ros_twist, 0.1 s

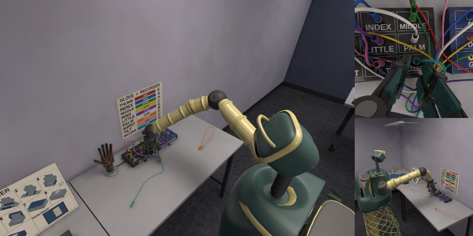R 927 -90 76, 28 -9 -96, -30 -95 0, 22. Base. Camera -9 565 1152, 58 -58 -58, -70 -72 3

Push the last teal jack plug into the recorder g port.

twist: {linear: {x: -0.001, y: 0.008, z: 0.170}, angular: {x: 0.00, y: 0.00, z: 0.00}}
gripper: {position: 0.022}
cmd_vel: {linear: {x: 0.000, y: 0.000}, angular: {z: 0.00}}
